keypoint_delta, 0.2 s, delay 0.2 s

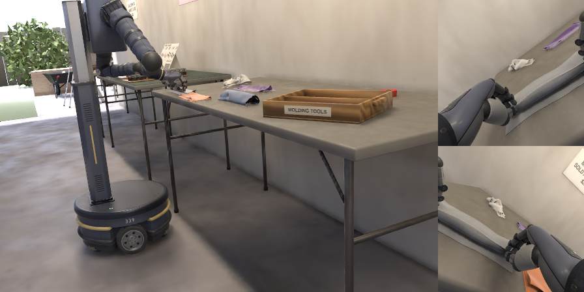R -225 258 2313, 40 89 22, 84 -45 31, 0, tips 16 43 122, 21 58 125, 4 56 125, -12 52 122, -27 54 109. L -297 258 2506, 44 89 9, -84 45 -32, 0, tips 17 -43 122, 21 -57 125, 4 -56 124, -13 -52 122, -28 -54 109. Base. Camera 1086, -2 25 97, 100 8 0

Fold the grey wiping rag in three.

R497501498499501498506496501t501510496i500491497m500497498r500500500l500500500 L496502499499500500506496503t500491497i499508497m500502499l500500500 B500500500
